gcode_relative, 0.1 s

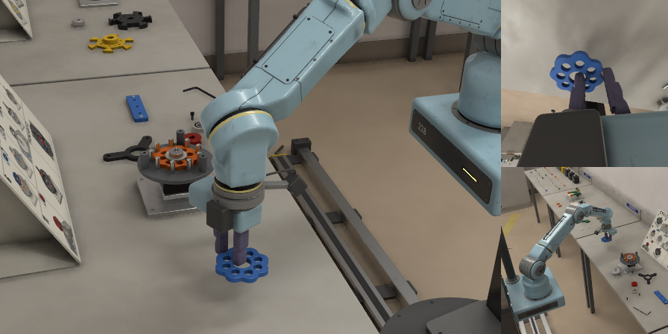R 657 319 76, 0 0 -100, 47 -88 0, 25. Base. Camera 921 1212 743, -26 -83 -49, -96 29 2

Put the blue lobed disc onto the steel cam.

G91 G1 X2.7 Y-18.3 Z5.6 A-0.2 B0.0 C-0.2 S19.2
